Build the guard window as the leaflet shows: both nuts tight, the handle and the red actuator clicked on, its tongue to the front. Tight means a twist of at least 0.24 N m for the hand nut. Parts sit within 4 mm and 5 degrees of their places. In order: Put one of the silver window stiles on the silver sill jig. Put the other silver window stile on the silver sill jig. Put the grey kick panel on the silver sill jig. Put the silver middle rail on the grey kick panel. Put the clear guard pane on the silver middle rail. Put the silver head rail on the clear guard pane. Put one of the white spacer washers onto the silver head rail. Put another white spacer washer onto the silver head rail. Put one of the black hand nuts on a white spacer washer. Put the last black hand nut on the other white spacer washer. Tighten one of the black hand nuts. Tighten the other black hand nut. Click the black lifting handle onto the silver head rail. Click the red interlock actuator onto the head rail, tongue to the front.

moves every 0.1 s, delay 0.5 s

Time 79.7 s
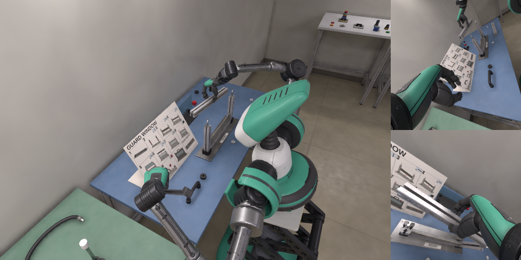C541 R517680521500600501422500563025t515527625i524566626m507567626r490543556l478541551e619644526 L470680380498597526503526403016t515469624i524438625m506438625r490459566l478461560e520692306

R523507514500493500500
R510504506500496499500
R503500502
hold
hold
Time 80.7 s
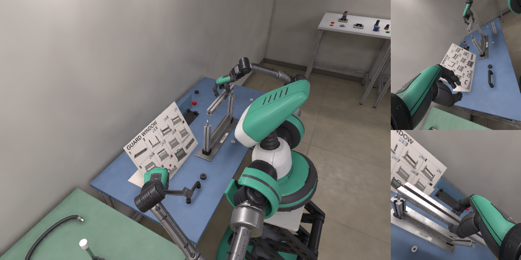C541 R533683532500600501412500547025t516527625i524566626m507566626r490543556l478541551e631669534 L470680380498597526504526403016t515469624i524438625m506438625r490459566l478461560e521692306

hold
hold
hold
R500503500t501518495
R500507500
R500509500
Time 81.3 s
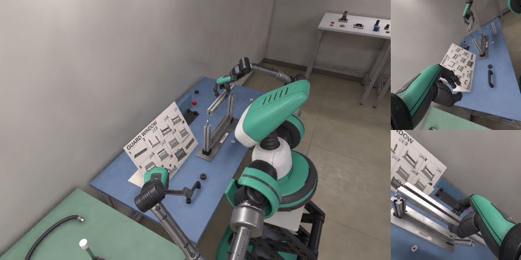C541 R533682532500600501412500548025t516527625i524566626m507566626r490543556l478541551e632669534 L470680380498597526504526403016t515469624i524438625m506438625r490459566l478461560e521692306

R499508500
R499510500
R500512500
R500518500
R501522500
R501521500
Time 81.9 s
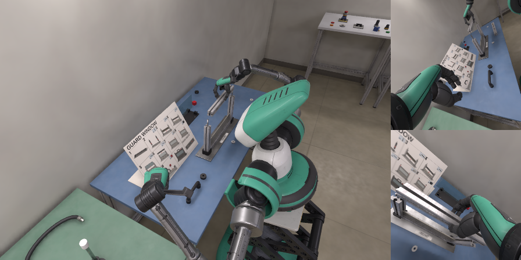C541 R533685532500600501412500548025t515527625i524566626m507567626r490543556l478541551e632671535 L470680380498597526504526403016t515469624i524438625m506438625r490459566l478461560e521692306

R500516500
R500509499
hold
hold
hold
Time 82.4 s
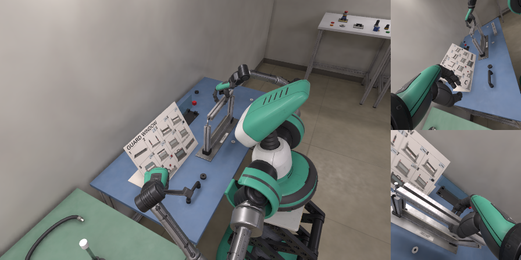C541 R533694532500600500412500548025t515527625i524566626m507567626r490543556l478541551e632680537 L470680380498597526504526403016t515469624i524438625m506438625r490459566l478461560e521692306

R500498500500501500500
R500497500499501500500
R500496500498501501500
R500496499498501501500
R500500499
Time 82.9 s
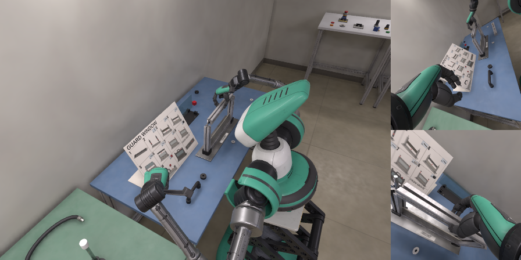C541 R533698532500600501412500548025t515527625i524566626m507567626r490543556l478541551e632682537 L470680380498597526504526403016t515469624i524438625m506438625r490459566l478461560e521692306

R501504500
R502505502
R502503504
R502502503501500500500
R501503501502500499500
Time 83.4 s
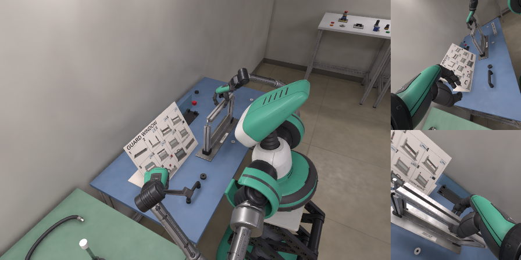C541 R533697532499600498413500549025t515527625i524566625m507567626r490543556l478541551e632682537 L470680380498597526504526403016t515469624i524438625m506438625r490459566l478461560e521692306

R500504498502500499500
R499505497502500499500
R499506498
R499505499
R500502499
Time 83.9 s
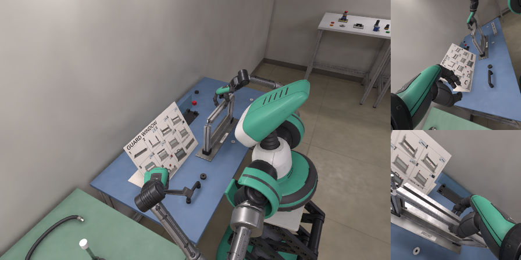C541 R533700533499600500413500549025t515527625i524566625m507567626r490543556l478541551e632686537 L470680380498597526504526403016t515469624i524438625m506438625r490459566l478461560e521692306

R500500499
hold
hold
hold
R501509500
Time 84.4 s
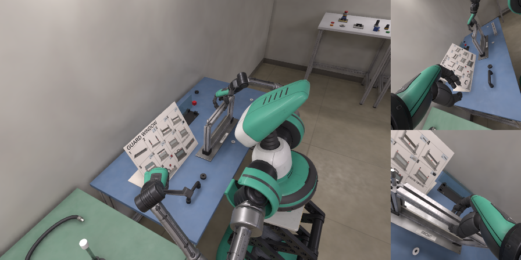C541 R533702532500600501413500549025t515527625i524566625m507567626r490543556l478541551e632686537 L470680380498597526504526403016t515469624i524438625m506438625r490459566l478461560e521692306

R501520500
R500532499
R500537499
R501541499e503537493
R501541500
R501535500
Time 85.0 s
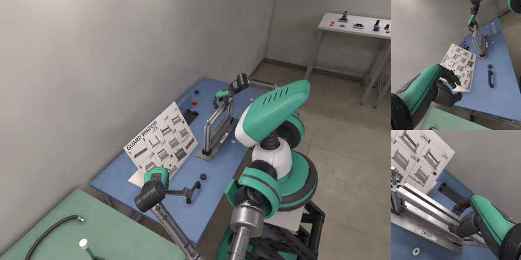C541 R533706532500600501413500549025t515527625i524566625m507567626r490543556l478541551e632690538 L470680380498597526504526403016t515469624i524438625m506438625r490459566l478461560e521692306

R500527499
R500517499
R500511499
R501505500
hold
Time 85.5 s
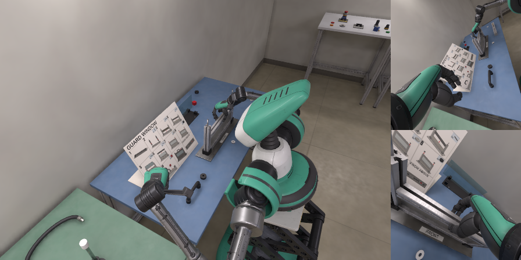C541 R533726532500600501413500549025t515527625i524566625m507567626r490543556l478541551e633708534 L470680380498597526504526403016t515469624i524438625m506438625r490459566l478461560e521692306

hold
hold
R500500500t501509498i499495499m500495498
Rt500501500i500500501m500499500
Rt500499500i500501500m500501500
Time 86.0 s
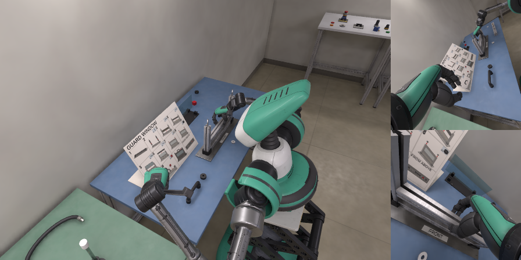C541 R533732532500600501413500549025t515527625i524566625m507567626r490543556l478541551e634711532 L470680380498597526504526403016t515469624i524438625m506438625r490459566l478461560e521692306

Rt500499500i500502500m500502500
Rt500498500i500502499m500502500
Rt500498500i500503500m500503500
Rt500493500i500507500m500507500r500499502l500499502
Rr500498506l500498505
Rt500496500i499504500r500499505
Rr500499503
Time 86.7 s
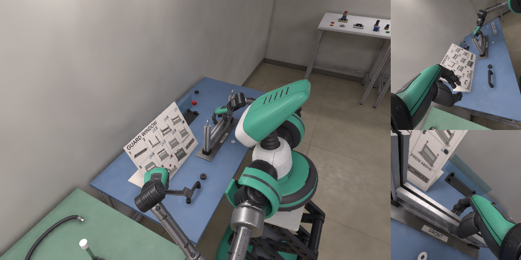C541 R533732532500600501413500549029t515524625i524569626m507569626r490543556l478541551e634711533 L470680380498597526504526403016t515469624i524438625m506438625r490459566l478461560e521692306

Rr500500502l501500502
Rr500500502
R500497500r500500502l501500502
R500492500r500500502l500500502
R494486499r500500502
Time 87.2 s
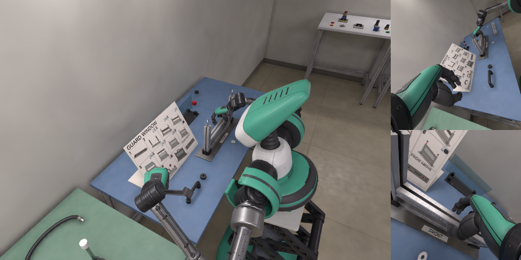C541 R533732532500600501413500549042t515518625i524575626m507576626r490541562l478539556e634711533 L470680380498597526504526403016t515469624i524438625m506438625r490459566l478461560e521692306

R485481496r500500502
R478479496
R476483498r500499501e488397505
R474488499e480414497
R470493496
R468493498
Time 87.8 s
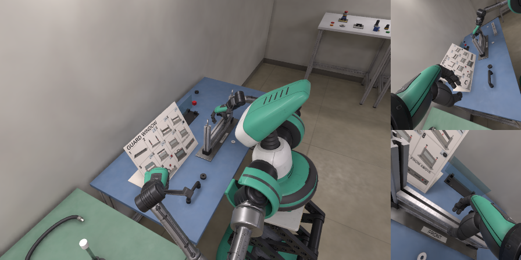C541 R530727532500600501413500549042t515518625i524575626m507576626r490541565l478539559e632702536 L470680380498597526504526403016t515469624i524438625m506438625r490459566l478461560e521692306

R459493504
R447492510
R440491517499499501500
R440492525
R446493535
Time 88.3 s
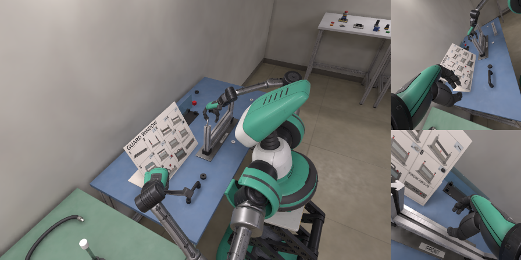C541 R517721530501600502413500549042t515518625i524575626m507576626r490540566l478539559e621662536 L470680380498597526504526403016t515469624i524438625m506438625r490459566l478461560e521692306

R452495543499500501500
R459496550e461520504
R464498555e464528506
R472501558
R479503556
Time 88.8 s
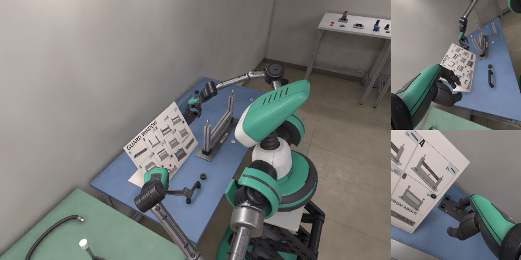C541 R489717540502600500412501548042t515518625i524575626m507576626r490540566l478539559e594651532 L469680380498597526504526403016t515469624i524438625m506438625r490459566l478461560e521692306

R487505545
R493505531
R498504516
hold
hold
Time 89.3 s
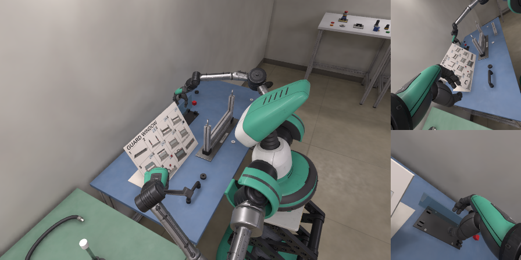C541 R472716566502600499412502548042t515518625i524575626m507576626r490540566l478539559e575662533 L470680380498597526504526403016t515469624i524438625m506438625r490459566l478461560e521692306

hold
R500504501500499500500t500504500i500497500m499497500
R499510502500499499500t500506500i500494500m499494500
R499518502t500506500i500494500
R499523501t500506500i500494500m500494500
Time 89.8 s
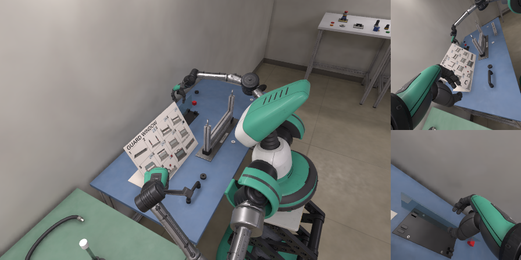C541 R470718574501600499412501548042t515518625i524575626m507576626r490540566l478539559e570666533 L470680380498597526504526403016t515469624i524438625m506438625r490459566l478461560e521692306

R500524500t500504499i500497499m500498499
R501520500t501509498i500495499m500495498r500501498l501500499
R500513500t500501500i500499500m500498500r500501500l501500501
R500508500
Rr500500501l500500501
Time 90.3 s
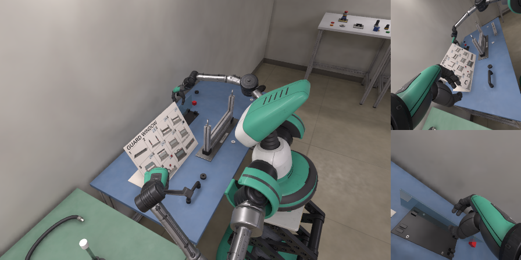C541 R470724575502600499412502547030t515524625i524569626m506570626r490540566l478539559e569669533 L470680380498597526504526403016t515469624i524438625m506438625r490459566l478461560e521692306

hold
hold
Rt500504500i500497500m500497500
Rt500506500i500494500m500494500
Rt500506500
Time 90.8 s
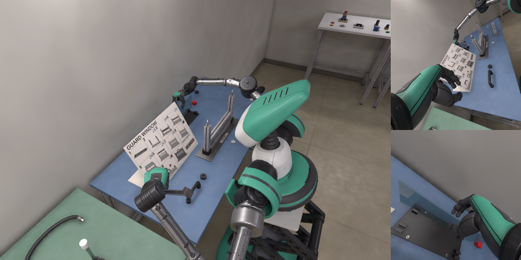C541 R470731575502600499412502548024t515528625i524566626m506566626r490541566l479539560e569671534 L470680380498597526504526403016t515469624i524438625m506438625r490459566l478461560e521692306

Rt500506500i500494500m500494500
Rt500505500i500494500m500494500
Rt500505500i500494500m500494500
Rt500505500i500494500m500494500
Rt500506500i500494500m500494500
Rt500502499i500498499m500499499
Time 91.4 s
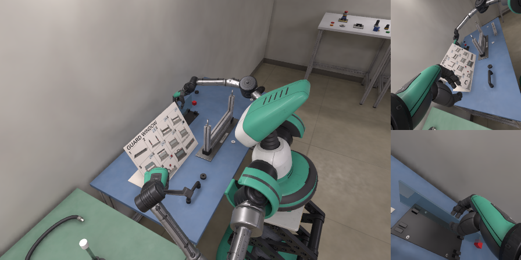C541 R470730575502600499412502548012t515533625i524560626m506560626r490541566l479539560e569671534 L470680380498597526504526403016t515469624i524438625m506438625r490459566l478461560e521692306

R501497500t501516493i498493496m500493495r500500498l500500499
R500493500t504531485i496487493m499487492r500500497l500500497
R500484501t505538478i495482490m498483489l501500497
R500476500t505536480r500500497
R502466500i496481491m498482489r500500497l501501498
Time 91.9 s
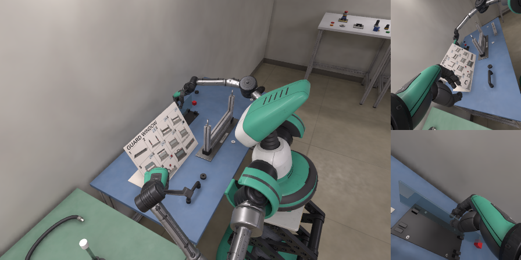C541 R470730575501600499412502548001t515537626i524553626m506553626r490541566l479539560e569671534 L470680380498597526504526403016t515469624i524438625m506438625r490459566l478461560e521692306

R503457500i493482492l501500498
R507448501i494483492r500500497l500500498
R511443502i496481491l500500498
R518441504
R524443504t506536480r500501497l500501498
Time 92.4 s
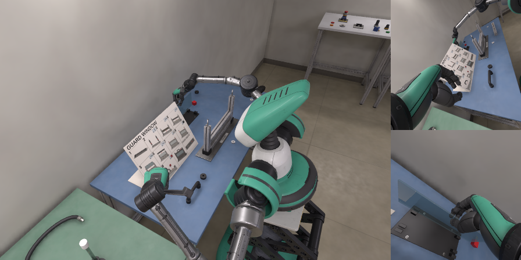C541 R470722575502600499412502548000t515540624i525552625m507554625r490541562l479539556e569668533 L470680380498597526504526403016t515469624i524438625m506438625r490459566l478461560e521692306

R531446503
R536450501
R542455498500500500500i498480490m499483490r500501499l500501499
R547460494
R550466488
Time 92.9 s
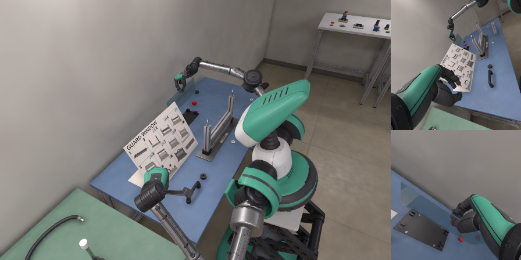C541 R477695576501600499412501548000t515541624i521554625m505553625r490541559l479540553e574659532 L469680380498597526504526403016t515469624i524438625m506438625r490459566l478461560e521692306

R552472482t505535480m498483490r499501499l500501499
R551478474
R549483467
R544487460500500500500
R540491454
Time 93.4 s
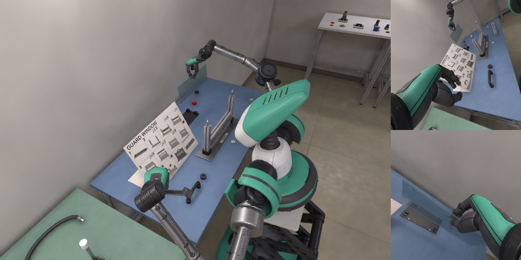C541 R498673575500600500412500547000t515540624i522553625m507553625r490542557l478541552e593652533 L470680380498597526504526403016t515469624i524438625m506438625r490459566l478461560e521692306

R535494449
R529496446
R522500447
R516505452
R510513465
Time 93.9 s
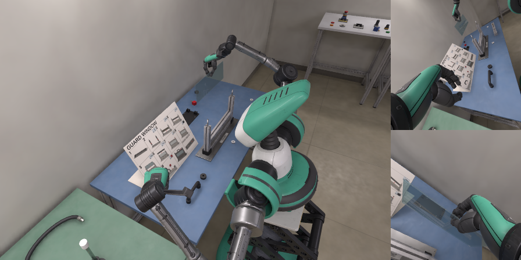C541 R522665558499600501412499548000t515541624i522554625m505553625r490543556l478542551e618656534 L470680380498597526504526403016t515469624i524438625m506438625r490459566l478461560e521692306

R505519478
R502523490
R501523497
R500518499
R500512499
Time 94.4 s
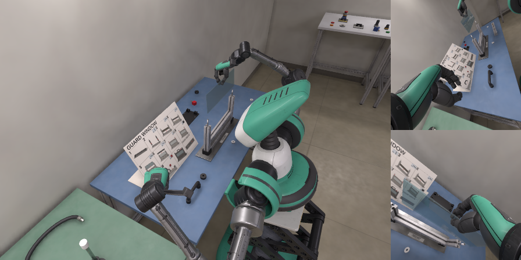C541 R533666534500600501412499548000t515541624i522554625m505553625r490543556l478542551e627662534 L470680380498597526504526403016t515469624i524438625m506438625r490459566l478461560e521692306

hold
R500501500
hold
hold
hold
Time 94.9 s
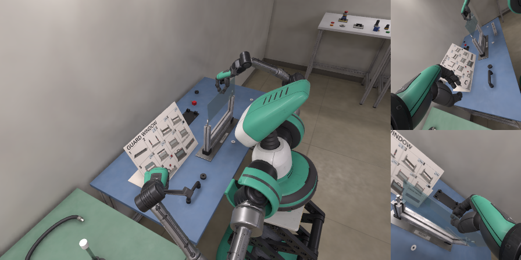C541 R533676532500600501412500548000t515541624i522554625m505553625r490543556l478542551e628668535 L470680380498597526504526403016t515469624i524438625m506438625r490459566l478461560e521692306

R501500500500499502500
R501501500500498503500
R501503500501497505500t504535481
R501503499501496505500
R501503499501497505500
R500502500500498503500
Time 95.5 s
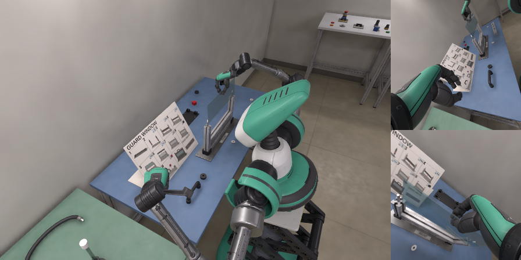C541 R533677532500600501412499548000t515541624i522554625m505553625r490543556l478542551e629669536 L470680380498597526504526403016t515469624i524438625m506438625r490459566l478461560e521692306

R500502499
R500502500
hold
hold
hold
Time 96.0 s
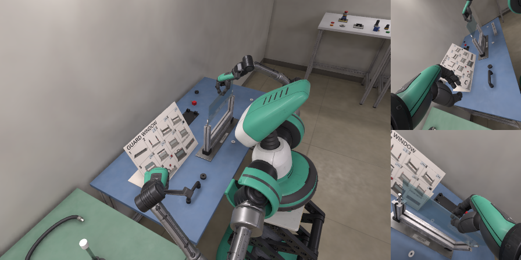C541 R533679532492600502410492543000t514541624i522553625m505553625r490543556l478542551e631676536 L470680380498597526504526403016t515469624i524438625m506438625r490459566l478461560e521692306

R501500499501500501500
hold
R501502499
R500504499
R500506499
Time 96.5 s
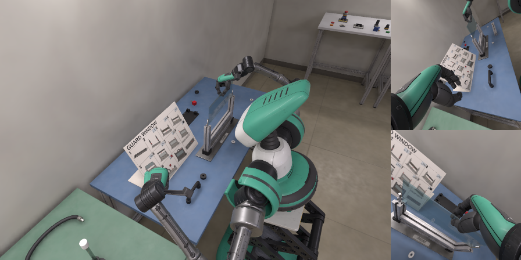C541 R533679532492600501410492543000t514541624i522553625m505553625r490543556l478542551e631676537 L470680380498597526504526403016t515469624i524438625m506438625r490459566l478461560e521692306

R500505500
R500503500
hold
hold
hold
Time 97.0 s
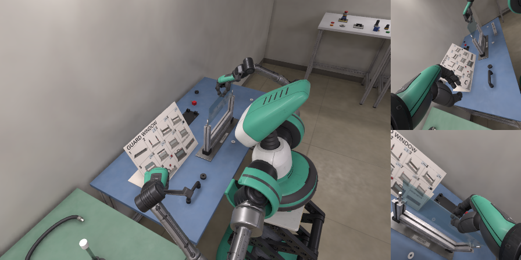C541 R533681531491600502410491543000t514541624i522553625m505553625r490543556l478542551e631678537 L470680380498597526504526403016t515469624i524438625m506438625r490459566l478461560e521692306

R501508500
R501518500
R500529500499501500500
R500534500
R500537500
R501536499
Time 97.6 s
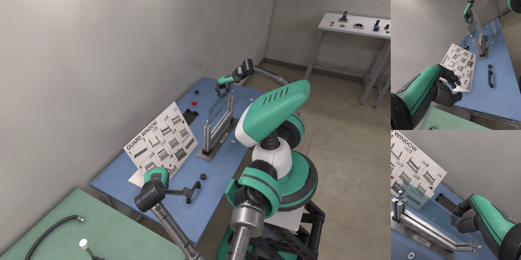C541 R533683532491600502410491543000t514541624i522553625m505553625r490543556l478542551e632680537 L470680380498597526504526403016t515469624i524438625m506438625r490459566l478461560e521692306

R501530499
R500522500e506514496
R500515500e504508497
R500509500
R500505499
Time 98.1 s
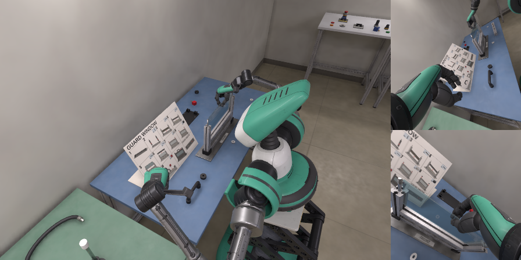C541 R533700532491600501410492544000t514541624i522553625m505553625r490543556l478542551e633694537 L470680380498597526504526403016t515469624i524438625m506438625r490459566l478461560e521692306

Rt503534481m499484490
hold
hold
Rt501518493i499490496m499491496
Rt500501500i500500501m499500500
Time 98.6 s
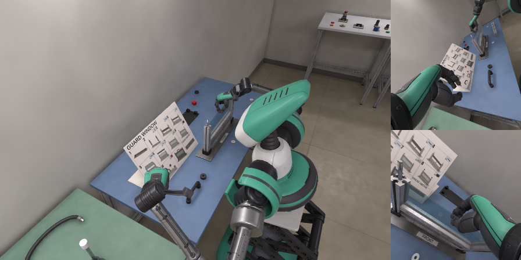C541 R533708532491600501410491544000t514541624i522553625m505553625r490543556l478542551e635699535 L470680380498597526504526403016t515469624i524438625m506438625r490459566l478461560e521692306

Rt500499500i500501500m499501500
Rt500499500i499501500m499502500
Rt500499499i499503499m500502499
Rt500498499m500502499
Rt500491500i501509499m500508500r500500503l501498502
Rt500486501i502513500m500513501r500499504l500499502
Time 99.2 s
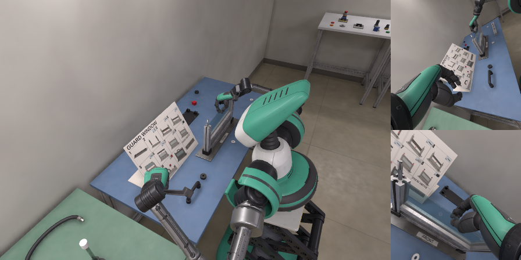C541 R533708532491600501410491544001t514538624i522555626m506554625r490543556l478542551e635699535 L470680380498597526504526403016t515469624i524438625m506438625r490459566l478461560e521692306

Rt501483501i502517500m500518501r500498507l500499504
Rt501486500i501513500m500514500l500499503
Ri501508500r500501504l501498505
Rt500496500r500500502l501499504
Rr500500502l501499503
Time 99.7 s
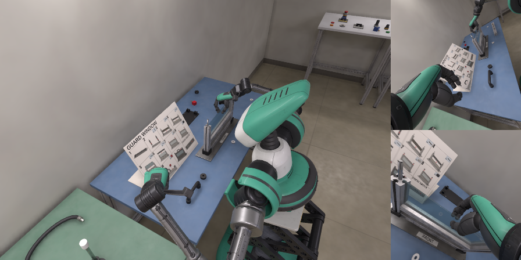C541 R533708532491600501410491544017t514530624i522564625m506562625r490542558l478541552e635699535 L470680380498597526504526403016t515469624i524438625m506438625r490459566l478461560e521692306

hold
R500497500l500500501
R500493500r500499501
R501483500
R503471499
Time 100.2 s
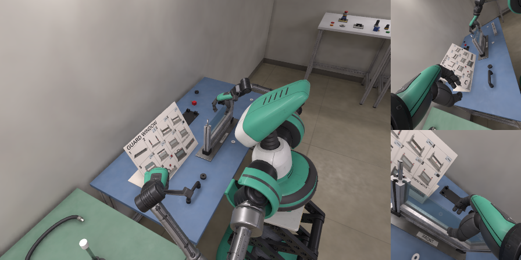C541 R533708532491600501410491544045t515516625i523577625m506576625r490541565l479539559e635699535 L470680380498597526504526403016t515469624i524438625m506438625r490459566l478461560e521692306

R512466499500500499500
R525470501500500498500
R537482508
R546497519499500498500
R549510528499500497500
R549517533500500496500e507548480
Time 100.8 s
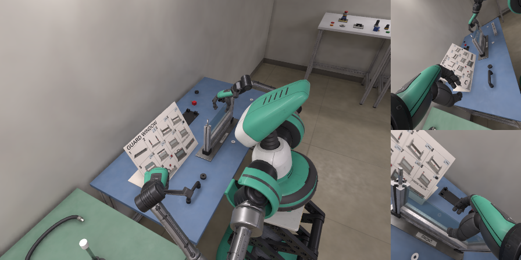C541 R534700531491600502410491544045t515517625i523577625m506576625r490540566l478539559e634693536 L470680380498597526504526403016t515469624i524438625m506438625r490459566l478461560e521692306

R546520536e512537477
R545522538500500497500e520525475
R543523539e522517475
R542524540500500498500e522510476
R541526540500500498500e517509478
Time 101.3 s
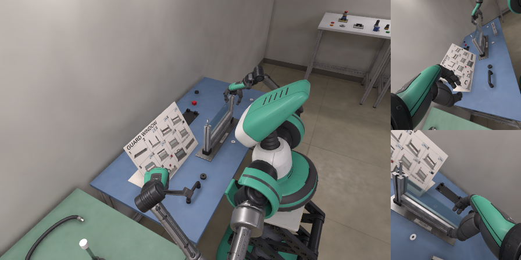C541 R554696539494600501410494544045t515517625i523577625m506576625r490540566l478539559e636714530 L470680380498597526504526403016t515469624i524438625m506438625r490459566l478461560e521692306

R540529540500500498500e511510482
R537531539501500498500
R534535537501500498500
R530539533
R525544527
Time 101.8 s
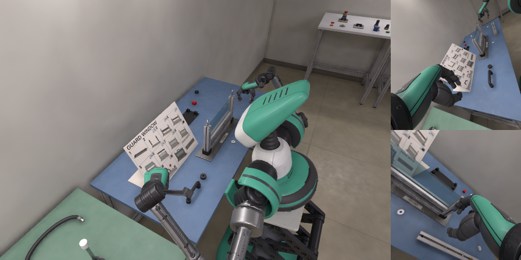C541 R576707558497600500410497544045t515517625i523577625m506576625r490540566l478539559e646723518 L470680380498597526504526403016t515469624i524438625m506438625r490459566l478461560e521692306

R517541520
R510531512501500499500
R504518505
hold
hold
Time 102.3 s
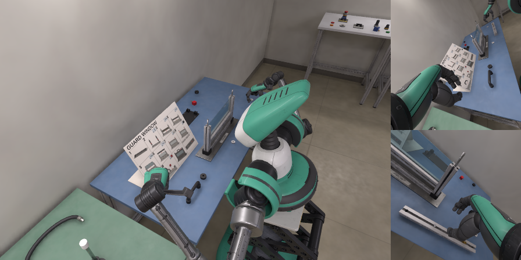C541 R593725577499600500410499543045t515517625i523577625m506576625r490540566l478539559e648729511 L470680380498597526504526403016t515469624i524438625m506438625r490459566l478461560e521692306

hold
hold
R500505500
R500512500
R500521500
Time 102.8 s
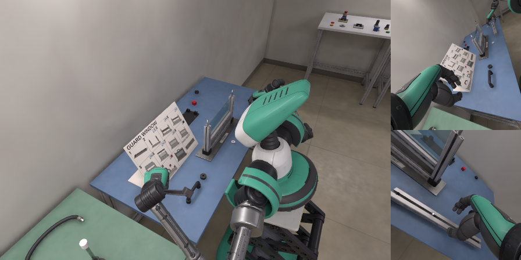C541 R597736581500600501410499543045t515517625i523577625m506576625r490540566l478539559e648732508 L470680380498597526504526403016t515469624i524438625m506438625r490459566l478461560e521692306

R500527500
R500528500
R500524500
R500516500
R500510500
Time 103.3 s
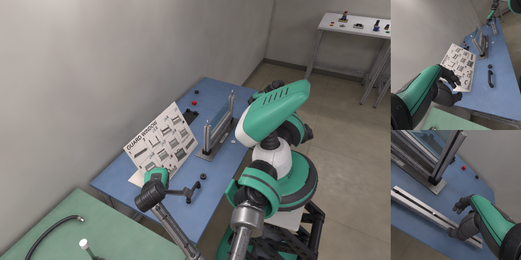C541 R597740581500600501410499543045t515517625i523577625m506576625r490540566l478539559e648733507 L470680380498597526504526403016t515469624i524438625m506438625r490459566l478461560e521692306

hold
hold
hold
Rt500503500i500497500m500498500
Rt500505500i500495500m500495500
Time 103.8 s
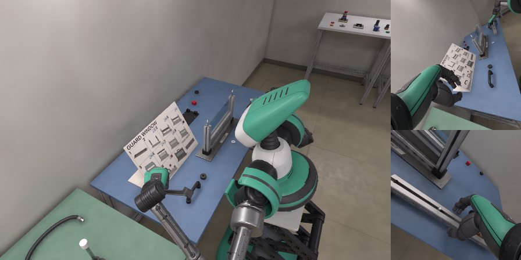C541 R597751581500600501410499543045t515517625i523577625m506576625r490540566l478539559e648736503 L470680380498597526504526403016t515469624i524438625m506438625r490459566l478461560e521692306

R500500500499500500500t500506500i500495500
Rt500505500i500495500m500495500
Rt500505500i500495500m500495500
Rt500505500i500495500
Rt500505500i500495500m500495500
Rt500500499i500497500m500495500
Rt500505498m500498499
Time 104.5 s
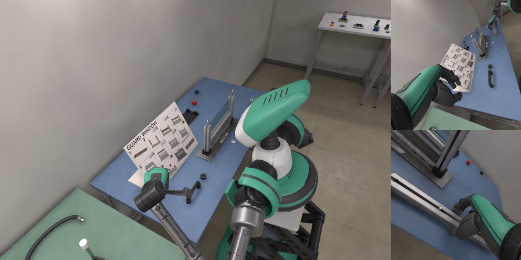C541 R597751581500600500410500543035t515521625i523572625m506572625r490540566l478539559e648736503 L470680380498597526504526403016t515469624i524438625m506438625r490459566l478461560e521692306

Rt501513497i499494499m500496498r500501498l501500498
Rt502521494i499492497m500493496r500500497
Rt502521494i499491497m500492497l501501497
R500499500t502521494i499490497m500491497r500500497
R500496499r500500497l501500498
R500490499r500500497l500500498
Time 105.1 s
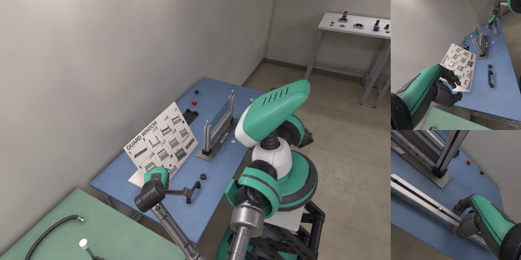C541 R597751581500600500410500543027t515525624i524567626m506567625r490540566l478539559e648736503 L470680380498597526504526403016t515469624i524438625m506438625r490459566l478461560e521692306

R499477500r500500497l500500498
R498464500500501500500
R497450498r500501497l500501498
R496441496e502478523
R493435494
